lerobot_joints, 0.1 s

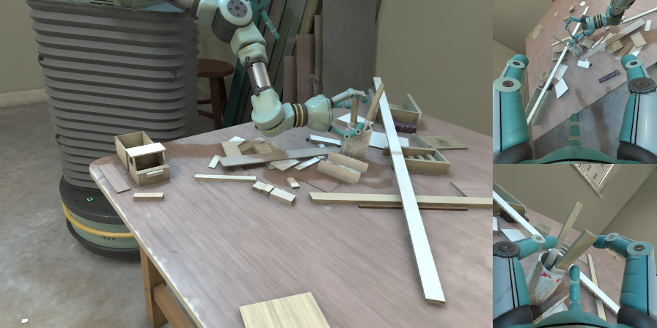R joints 73 -11 129 63 43 -100 -20, 740 -255 153, 95 29 9, 28 -96 6, 59, tips 0 -38 139, 32 19 139, -33 19 140. L joints 54 49 -49 136 -144 69 -89, 480 74 315, 55 -68 -48, -81 -57 -12, 142, tips 0 82 147, 71 -41 147, -71 -41 147. Torso joints 180. Camera 516 -1102 437, -6 87 -49, 99 11 8
{"right_j1.pos": 72.9, "right_j2.pos": -10.5, "right_j3.pos": 129.2, "right_j4.pos": 63.3, "right_j5.pos": 42.9, "right_j6.pos": -99.9, "right_j7.pos": -19.6, "right_grip.pos": 42, "right_thumb_x.pos": 0.0, "right_thumb_y.pos": -37.8, "right_thumb_z.pos": 139.3, "right_index_x.pos": 32.5, "right_index_y.pos": 18.5, "right_index_z.pos": 139.3, "right_middle_x.pos": -32.8, "right_middle_y.pos": 18.9, "right_middle_z.pos": 139.5, "left_j1.pos": 53.7, "left_j2.pos": 48.6, "left_j3.pos": -49.0, "left_j4.pos": 136.3, "left_j5.pos": -144.5, "left_j6.pos": 69.1, "left_j7.pos": -88.6, "left_grip.pos": 100, "left_thumb_x.pos": 0.0, "left_thumb_y.pos": 82.0, "left_thumb_z.pos": 146.6, "left_index_x.pos": 71.1, "left_index_y.pos": -41.0, "left_index_z.pos": 146.5, "left_middle_x.pos": -71.1, "left_middle_y.pos": -41.1, "left_middle_z.pos": 146.5, "t1.pos": 179.7}

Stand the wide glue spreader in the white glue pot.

{"right_j1.pos": 72.9, "right_j2.pos": -10.6, "right_j3.pos": 129.3, "right_j4.pos": 63.4, "right_j5.pos": 42.9, "right_j6.pos": -100.0, "right_j7.pos": -19.6, "right_grip.pos": 42, "right_thumb_x.pos": 0.0, "right_thumb_y.pos": -38.0, "right_thumb_z.pos": 139.8, "right_index_x.pos": 32.7, "right_index_y.pos": 18.9, "right_index_z.pos": 139.7, "right_middle_x.pos": -33.0, "right_middle_y.pos": 19.5, "right_middle_z.pos": 139.8, "left_j1.pos": 53.7, "left_j2.pos": 48.6, "left_j3.pos": -49.0, "left_j4.pos": 136.3, "left_j5.pos": -144.5, "left_j6.pos": 69.1, "left_j7.pos": -88.6, "left_grip.pos": 100, "left_thumb_x.pos": 0.0, "left_thumb_y.pos": 82.0, "left_thumb_z.pos": 146.6, "left_index_x.pos": 71.1, "left_index_y.pos": -41.0, "left_index_z.pos": 146.5, "left_middle_x.pos": -71.1, "left_middle_y.pos": -41.1, "left_middle_z.pos": 146.5, "t1.pos": 179.7}
